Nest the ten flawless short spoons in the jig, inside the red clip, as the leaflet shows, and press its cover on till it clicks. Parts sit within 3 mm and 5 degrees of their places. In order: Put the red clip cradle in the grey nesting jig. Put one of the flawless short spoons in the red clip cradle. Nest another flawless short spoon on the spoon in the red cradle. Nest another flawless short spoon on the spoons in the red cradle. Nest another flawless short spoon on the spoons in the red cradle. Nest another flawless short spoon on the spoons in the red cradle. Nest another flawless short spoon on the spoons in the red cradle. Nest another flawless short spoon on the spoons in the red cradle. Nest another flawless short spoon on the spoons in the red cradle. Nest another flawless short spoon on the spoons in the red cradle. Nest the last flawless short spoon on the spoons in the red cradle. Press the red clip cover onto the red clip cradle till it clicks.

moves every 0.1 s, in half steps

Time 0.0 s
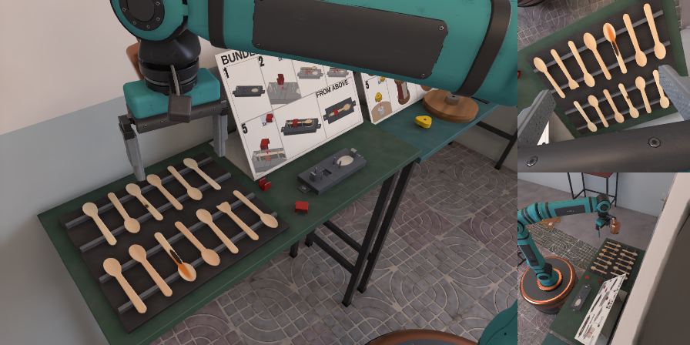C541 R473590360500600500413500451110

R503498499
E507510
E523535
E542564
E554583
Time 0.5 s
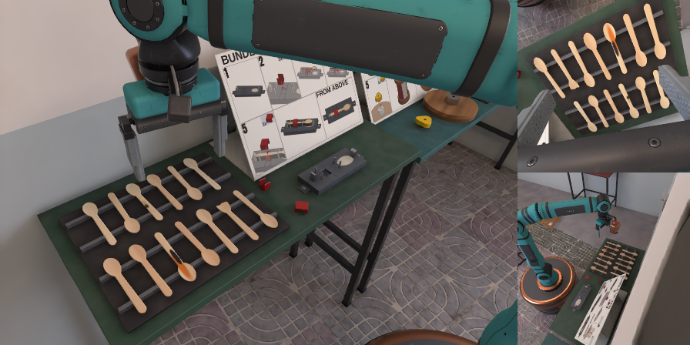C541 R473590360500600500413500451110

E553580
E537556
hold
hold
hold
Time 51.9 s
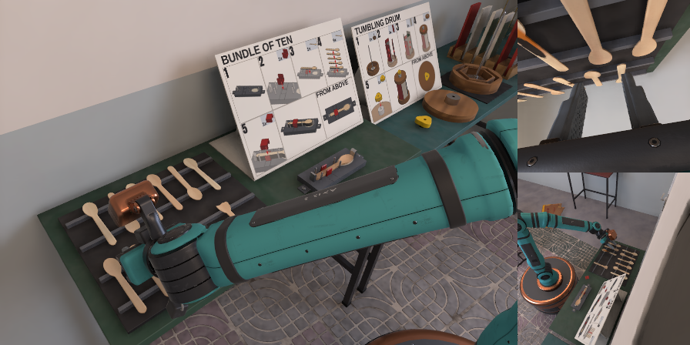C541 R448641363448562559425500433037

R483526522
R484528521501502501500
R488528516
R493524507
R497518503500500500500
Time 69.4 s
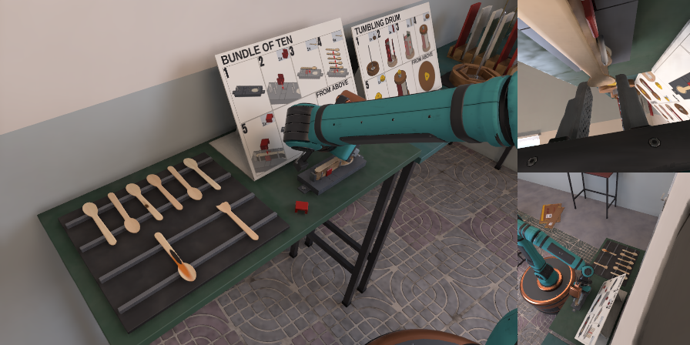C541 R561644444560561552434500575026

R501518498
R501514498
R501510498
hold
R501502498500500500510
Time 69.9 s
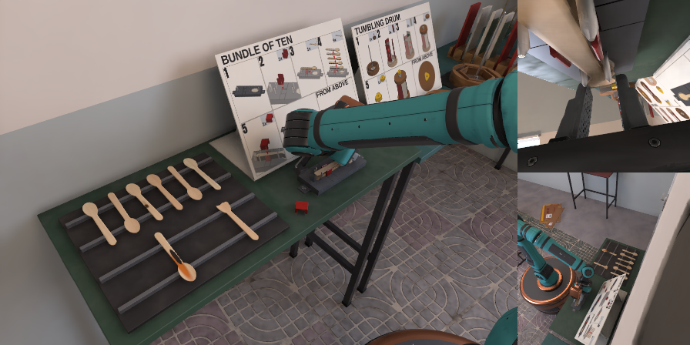C541 R561647444560561552434500575026

hold
hold
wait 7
R500494500
R500488500
R500476497
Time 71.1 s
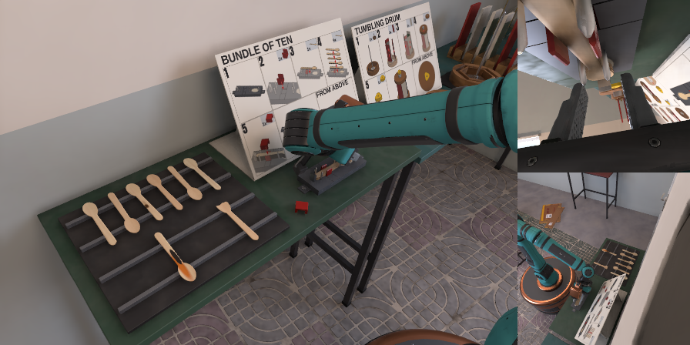C541 R560646444560561552434500575036

R497464495500498500500
R482462484500492500500
R460466473500484500500
R431474457500472500500
R408480446500462500500
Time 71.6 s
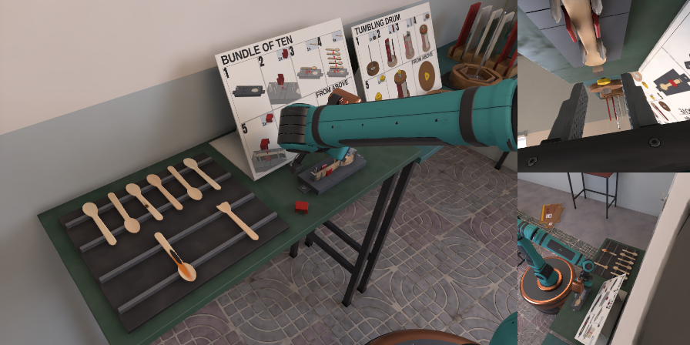C541 R552640439554561558426500568036

R395482440499456501500
R390484439498452501500
R391486445500452503500
R391488449499452503500
R392490457499452503500
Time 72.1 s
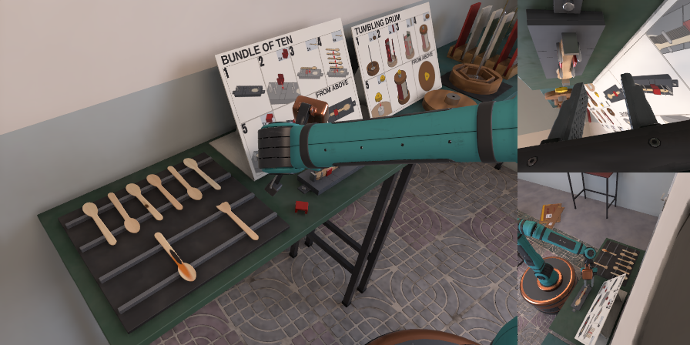C541 R529637427531561573408500540036

R394490462498452501500
R395492468500450500500
R397494473501450502500
R398496479499450502500
R400498486498452502500
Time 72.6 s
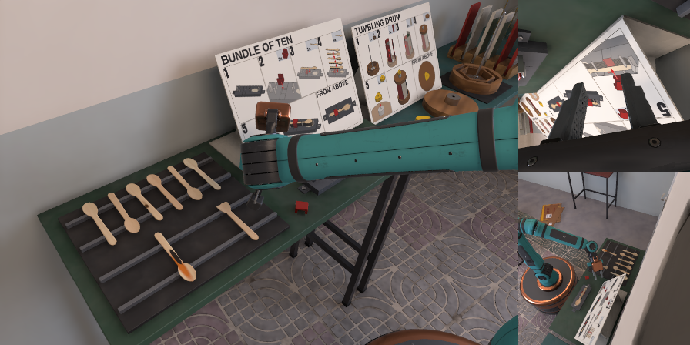C541 R509636422507561579400501509036

R401500491498452502500
R404502496500452502500
R406504502500450502500
R409504508500450502500
R410506516500450502500
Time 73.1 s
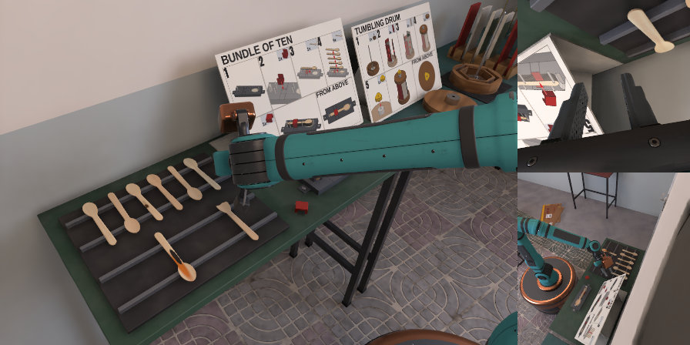C541 R487637421478562575404500471036

R412508520499452502500
R413510525500452500500
R416512530500452500500
R425510534499456502500
R437512532499460502500
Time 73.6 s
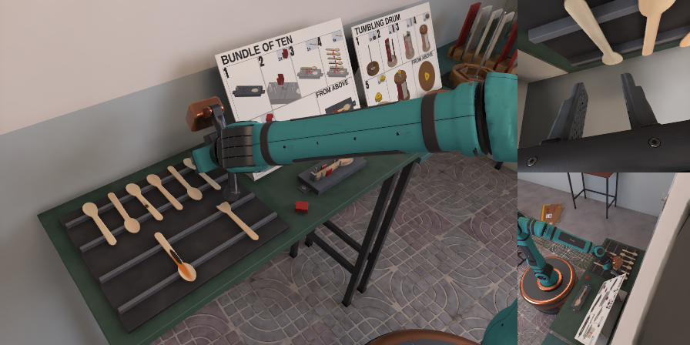C541 R470640426457563565417501444036

R458506527501472503500
R475502516500482503500
R491498508
hold
hold
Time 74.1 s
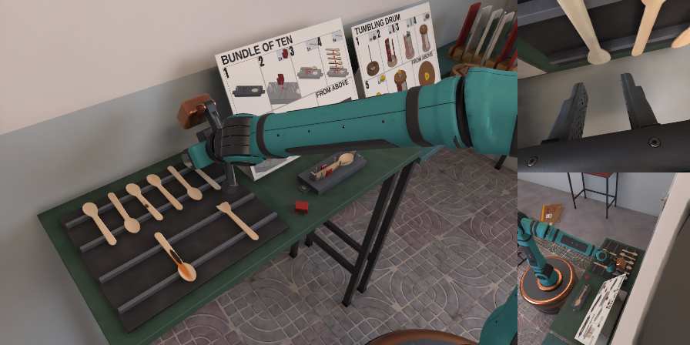C541 R464641430448562558426500433036

hold
R497504506
R492510512
R485520519
R483526522
R484528521
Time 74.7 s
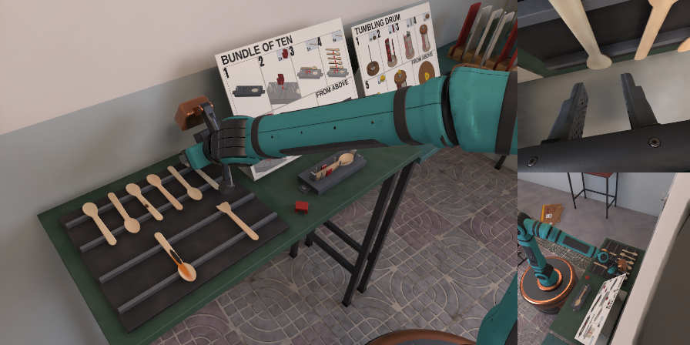C541 R462644432448562558426500433036

R488528516
R495524509
R499518504
hold
hold
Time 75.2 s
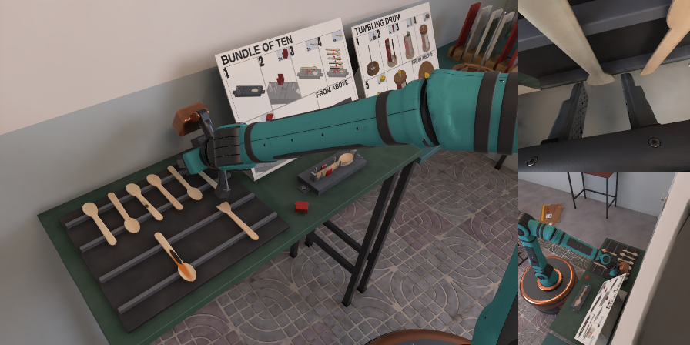C541 R460649435448562558426500433036

R501500499
hold
R501498499500500500488
hold
hold
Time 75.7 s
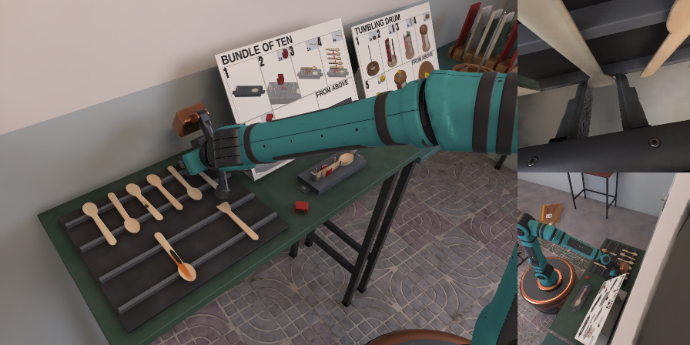C541 R460649435448562558426500433026

hold
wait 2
R503490500
R503482500
R503466500
R505452497
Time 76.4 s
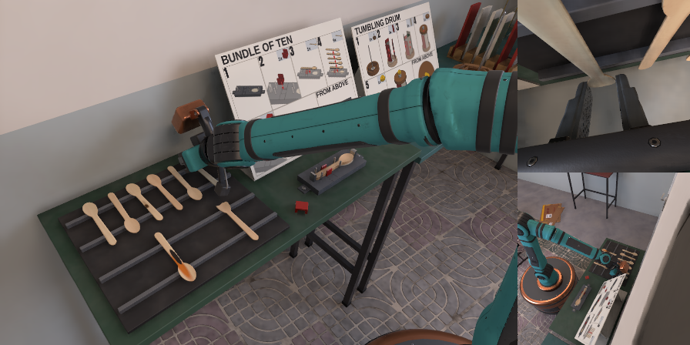C541 R460646435448562558426500433026

R515450486500508500500
R528458472500516500500
R548470454500528500500
R567476441500536500500
R583480438503544500500
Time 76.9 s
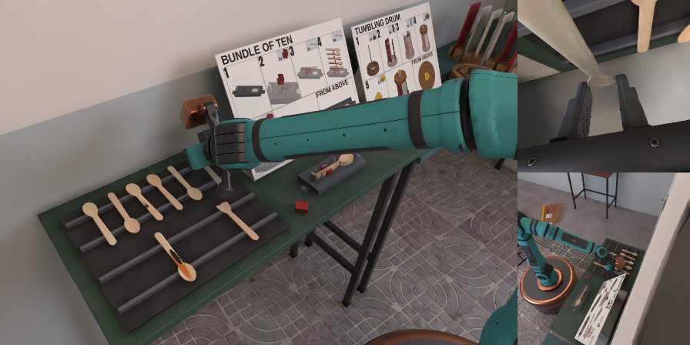C541 R468639427458563566416500446026

R589482440503548499500
R593486448500550500500
R595486458500550500500
R599490465498550499500
R601490475501550498500
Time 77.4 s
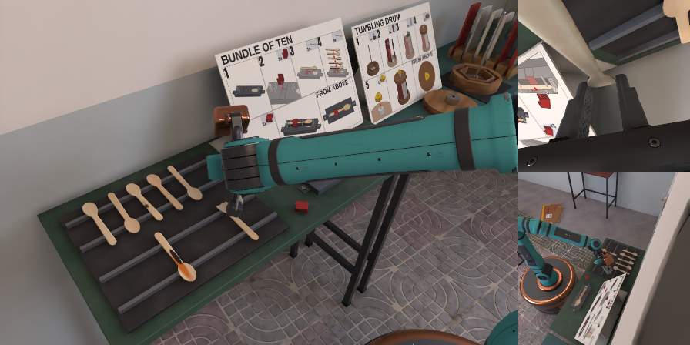C541 R488637417483562576402499479026

R603494483500550498500
R607496493500550498500
R608498502500550500500
R612500510498552500500
R613500520498552498500
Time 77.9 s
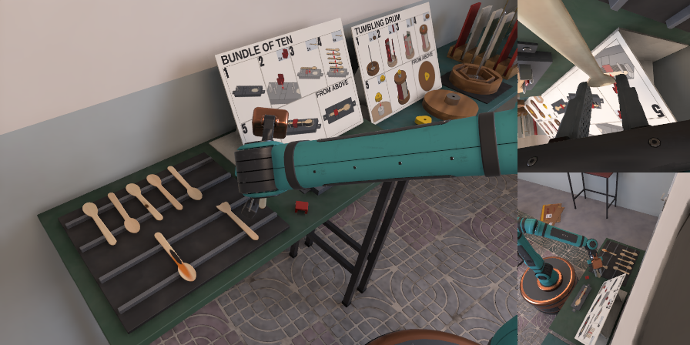C541 R510636417511562578401499514026

R616502528500552498500
R617506537500550498500
R619508545499550498500
R622508556499550498500
R622510564499550498500
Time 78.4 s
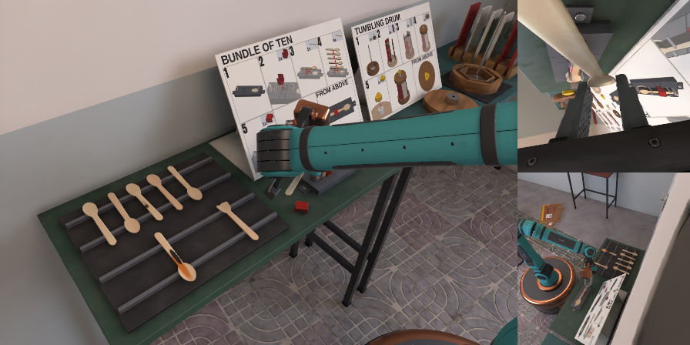C541 R532638425535563570411500545026

R621512571500550500500
R617514574502548499500
R608512573502542499500
R593512566500534497500
R566508548499524499500
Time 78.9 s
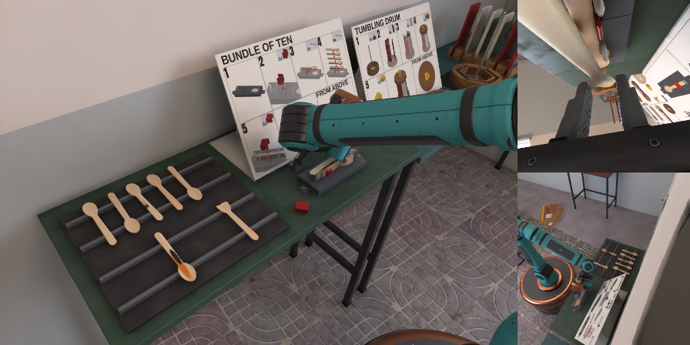C541 R557641441556563554431500572026

R541504529500516500500
R520500513
R510500506
hold
hold
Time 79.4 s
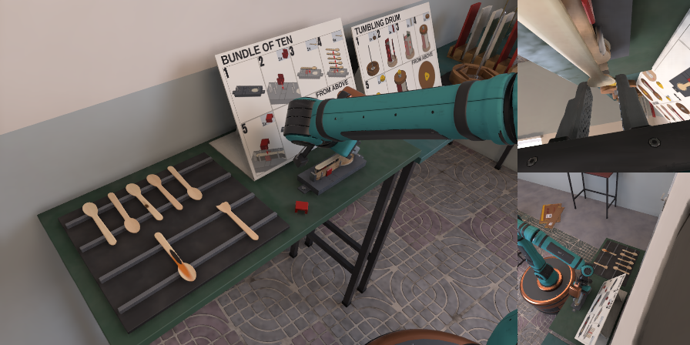C541 R560642444559563551435500576026

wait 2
R501500498
R501506498500502500500
R503510500
R503516500
R503516500
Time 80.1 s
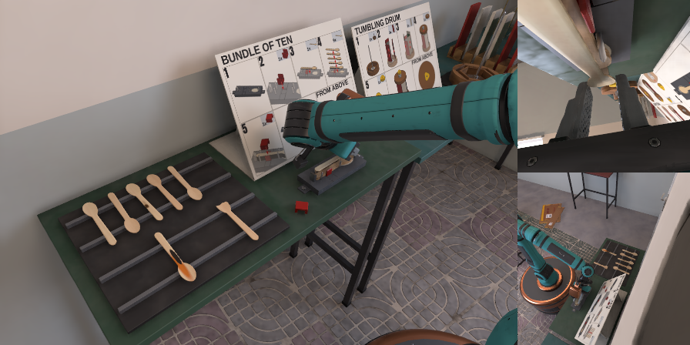C541 R561643444560563550435500576026

R501516498
R501512498
R501508498
R501504498
R501502498500500500511
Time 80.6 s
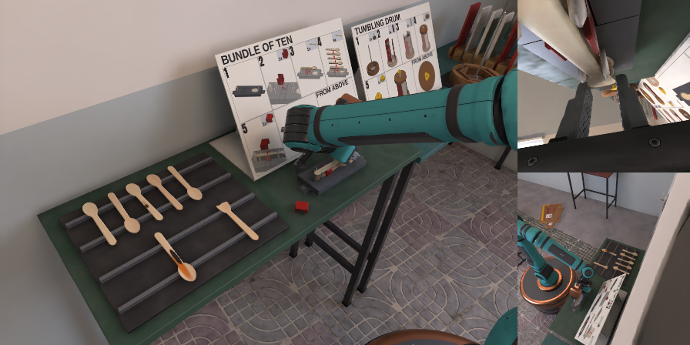C541 R561646444560562550436500576026

hold
hold
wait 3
R500494500
R500488500
R501476498
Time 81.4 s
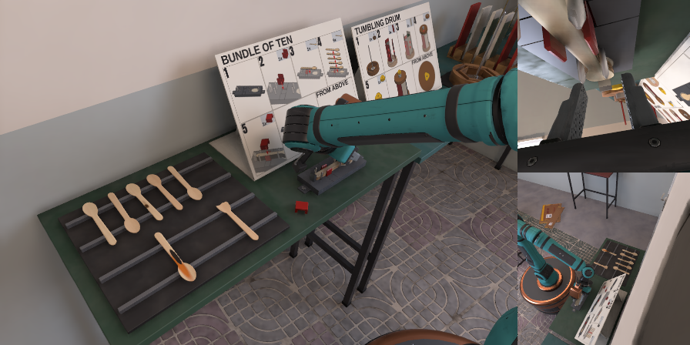C541 R560646444560562550436500576037

R498466496
R485464490500492500500
R466468484500484500500
R443474475500472500500
R426478468500462500500
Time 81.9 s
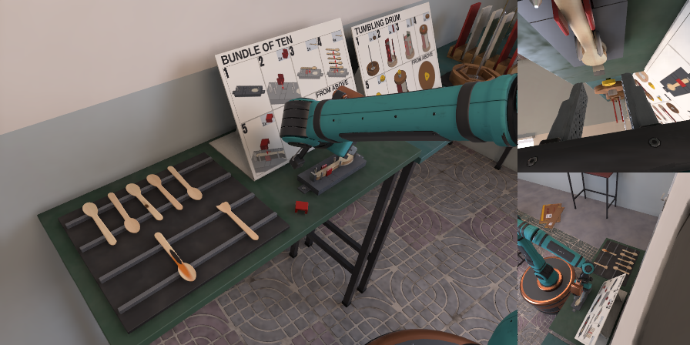C541 R556640442556562555430500571037

R415482461500456500500
R410484460500454500500
R408486458500454500500
R408488459500452500500
R407490457501452502500
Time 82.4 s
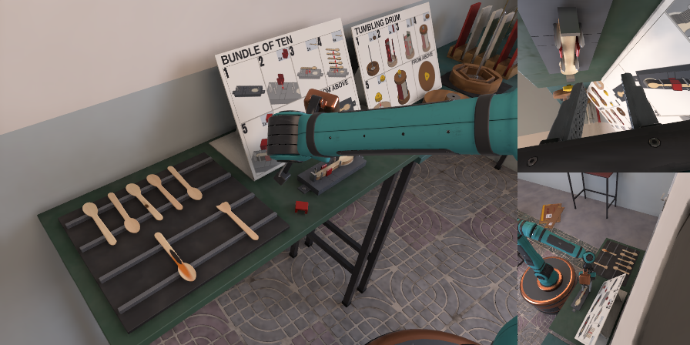C541 R539637434538562568412501548037

R407492457501452502500
R407494459501452502500
R407494458501452502500
R408496456499452502500
R406498457498454502500
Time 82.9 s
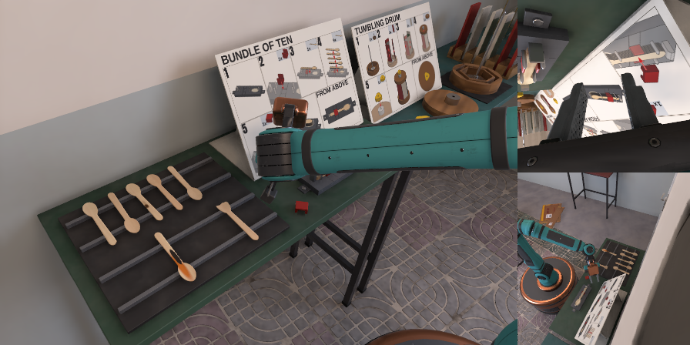C541 R519636426513562578401501516037

R406500457500454502500
R405502458500452500500
R408504458500452500500
R407506457500452502500
R407508456500452502500
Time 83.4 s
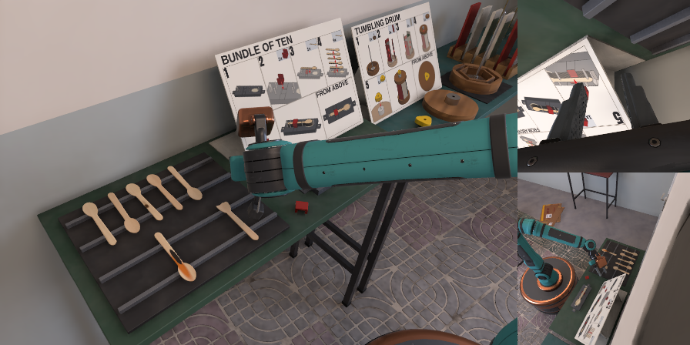C541 R497636416484562577402501479037

R407510456500452502500
R406512457499452502500
R409512457499452502500
R415512460499456502500
R428510465499462502500
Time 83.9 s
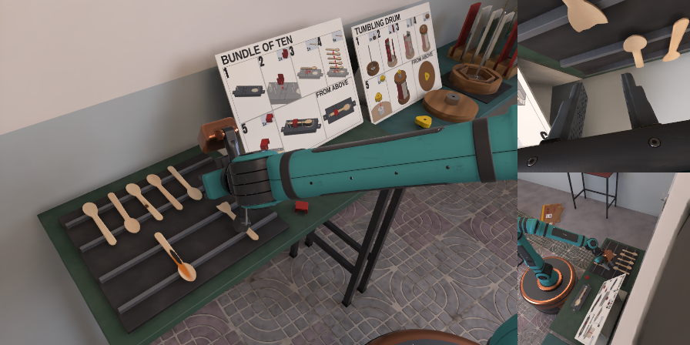C541 R477639407460562567415501448037

R447508475499472502500
R470504484499482502500
R486502492
hold
hold
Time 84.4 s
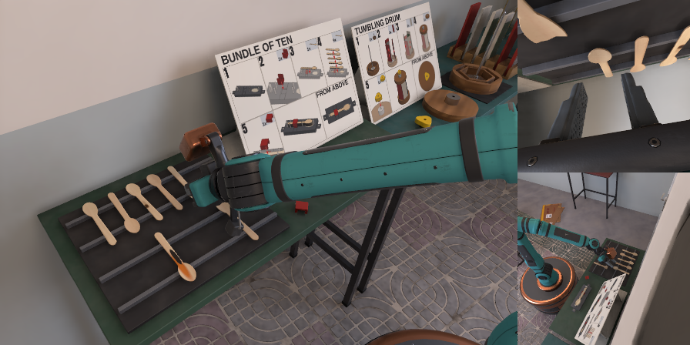C541 R470641404451562561422501437037

hold
hold
R498502506
R493508512
R486518520
R484526523
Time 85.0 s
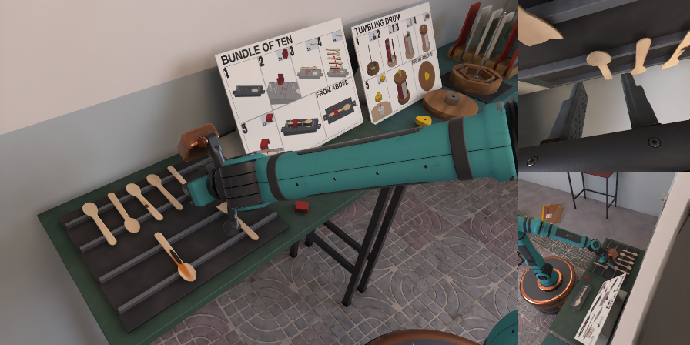C541 R468643406451562561422500437037

R486530520
R489530514
R494522508
R497516503
R502508501
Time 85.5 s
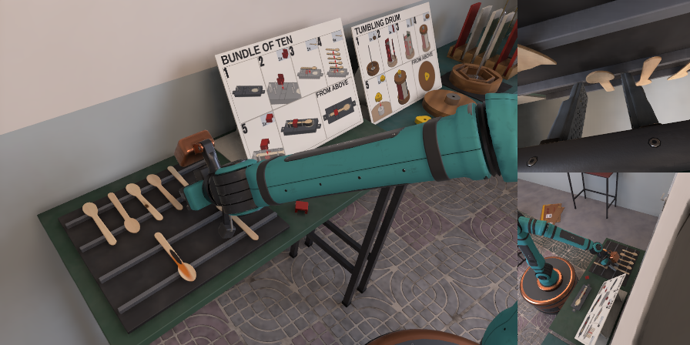C541 R466648409451562561422500437037

hold
R503500500
hold
hold
R501498498500500500487
hold
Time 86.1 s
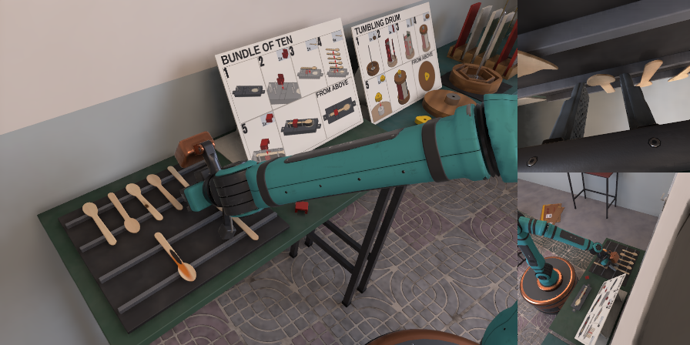C541 R466649409451562561422500437034

hold
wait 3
R503490500
R503482500
R503464500
R504452501
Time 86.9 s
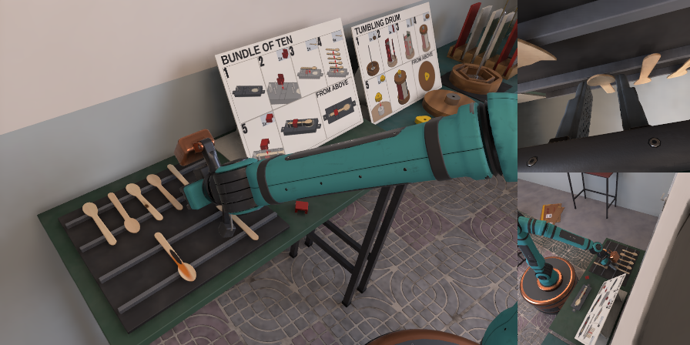C541 R466648409451562561422500437026

R512452502498496499500
R522462502497492497500
R533474504495486496500
R542482506494482495500
R544488507494480495500
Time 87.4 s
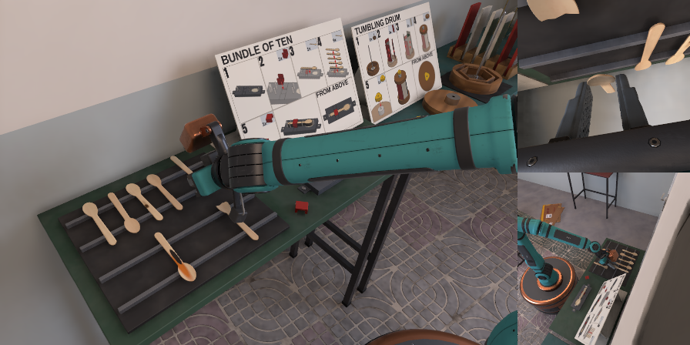C541 R471640409448565556427500432026

R543490507494480495500
R541490507494482494500
R539492506494484494500
R539492505496484496500
R539492506496482495500
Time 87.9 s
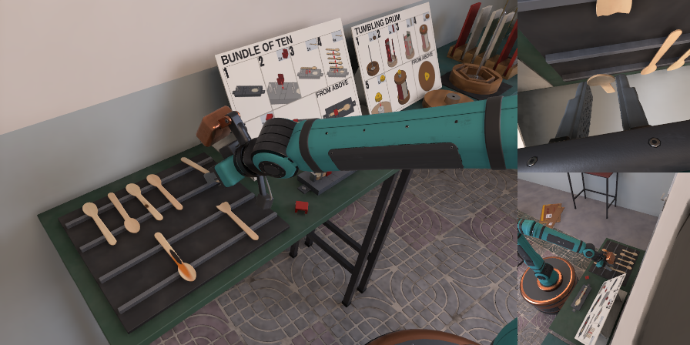C541 R479639411444569546436500423026

R542494507496482495500
R545492508495480494500
R549492509495478494500
R551492510495476493500
R558492512497472495500
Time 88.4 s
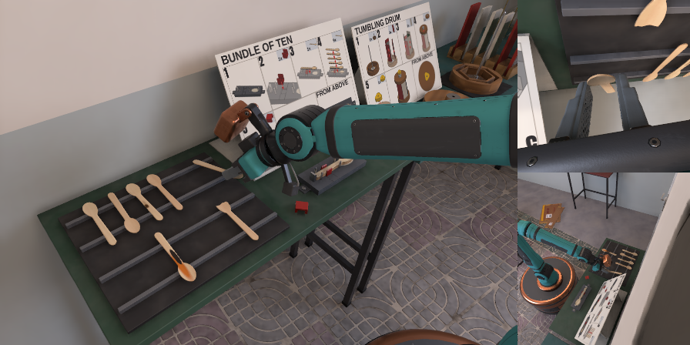C541 R488638413441573536448500415026

R568492515496468493500
R579492518498462492500
R588492521498458492500
R593494525498454494500
R597494527499450496500
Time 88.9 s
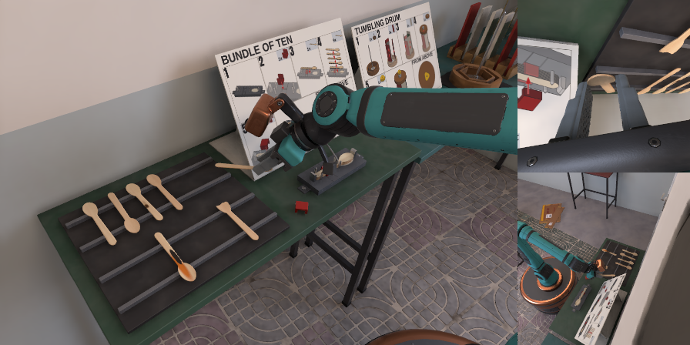C541 R505637417438576517473500404026

R598496531499450498500
R599498533500450500500
R599500536500450502500
R598504537500450504500
R595506538498450506500
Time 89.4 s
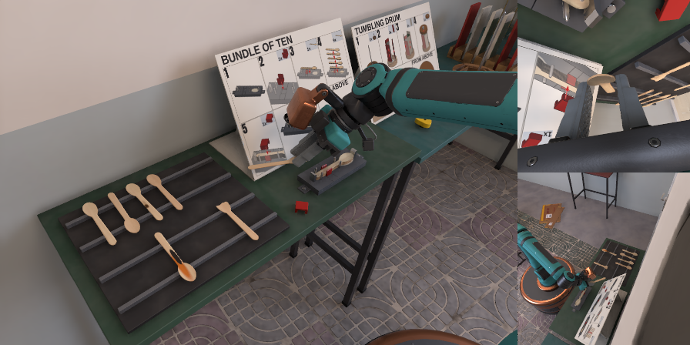C541 R525636424435575494509500400026

R593508539497450508500
R592510542496450510500
R591512542495450511500
R587514544492452512500
R584516544491454512500
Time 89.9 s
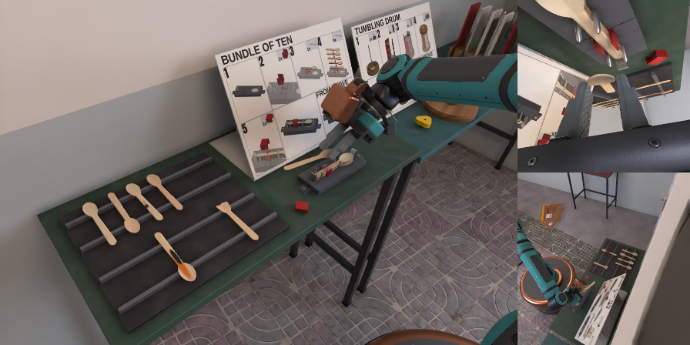C541 R542638432435570472540501408026

R575516543489456513500
R564514536491462511500
R547512526493472507500
R529506514495482504500
R513504506
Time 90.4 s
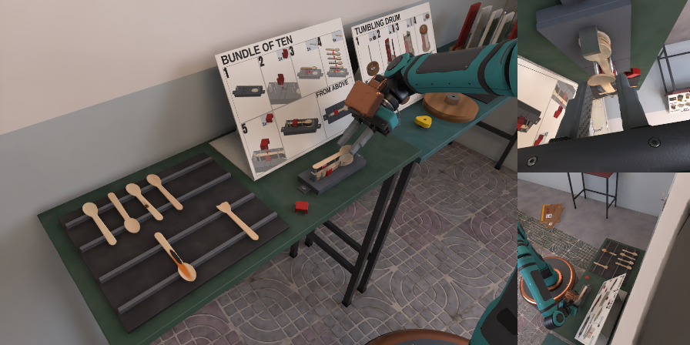C541 R556641440439562450564501423026

hold
hold
hold
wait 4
R497498497
hold
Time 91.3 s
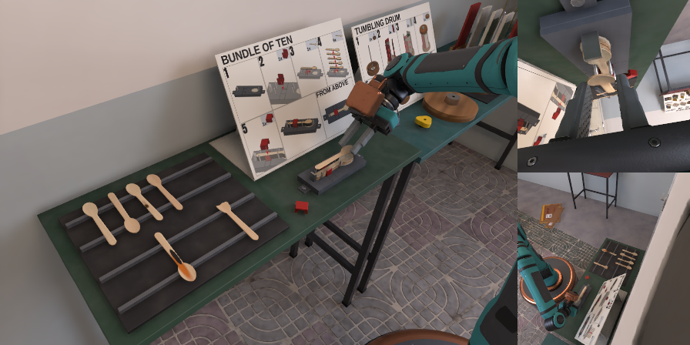C541 R557641441440562449565500424026

hold
hold
R500502497
R503506497
R503512497
R501516498
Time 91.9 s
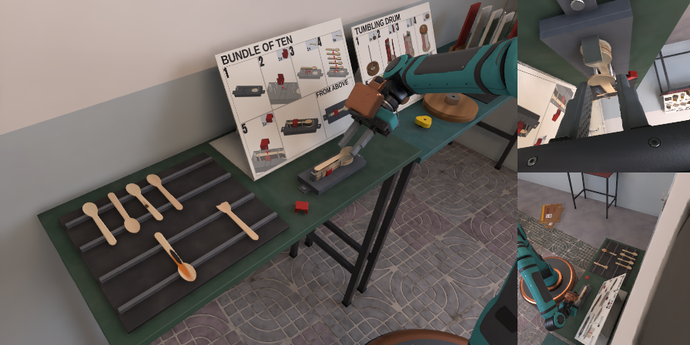C541 R557643441440562449565500424026

R500518497
R500516497500498500500
R500510497
R500504497500500500511
hold
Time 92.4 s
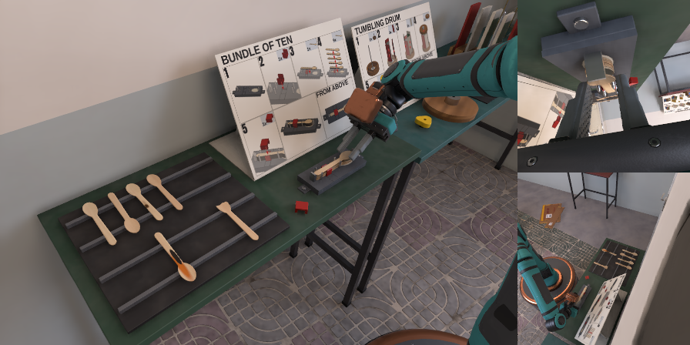C541 R557646441441562448566500425026

hold
hold
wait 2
R498494499
R498488499
R498478499
